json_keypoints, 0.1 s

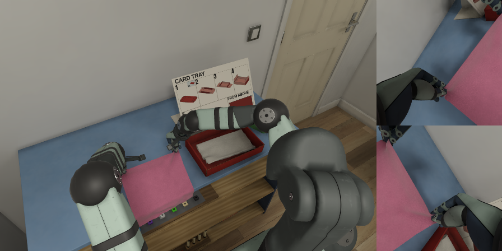R 597 -60 132, -16 -3 -99, 97 19 -17, 0, tips 12 37 104, 19 42 106, 2 42 105, -11 38 102. L 599 153 126, -17 1 -99, -98 11 17, 0, tips 13 -39 104, 20 -44 106, 3 -40 106, -11 -38 102. Base. Camera 8 190 911, 63 -33 -71, -46 -89 0
{"right": {"points": [616.6, -56.4, 250.5, 587.4, -62.0, 133.8, 606.8, -58.3, 130.5], "thumb": [12.2, 37.3, 104.2], "index": [19.4, 42.0, 105.5], "middle": [2.1, 41.7, 105.2], "ring": [-11.0, 38.2, 101.7]}, "left": {"points": [618.6, 151.0, 244.3, 588.8, 153.7, 127.7, 608.4, 151.6, 124.3], "thumb": [12.6, -39.4, 104.2], "index": [20.5, -43.5, 106.0], "middle": [2.8, -40.2, 105.6], "ring": [-10.9, -37.8, 101.8]}, "base": [0.0, 0.0, 0.000]}

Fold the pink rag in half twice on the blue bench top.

{"right": {"points": [621.7, -58.3, 247.2, 598.1, -62.8, 129.2, 617.6, -59.1, 126.8], "thumb": [14.8, 57.1, 95.0], "index": [15.9, 28.0, 99.1], "middle": [4.0, 36.0, 102.0], "ring": [-10.9, 38.9, 101.7]}, "left": {"points": [621.2, 150.9, 240.0, 597.7, 153.2, 121.9, 617.5, 151.0, 119.7], "thumb": [15.1, -57.9, 95.5], "index": [15.7, -27.7, 99.1], "middle": [3.9, -34.0, 102.1], "ring": [-10.9, -37.9, 101.8]}, "base": [-0.2, 0.0, 0.000]}
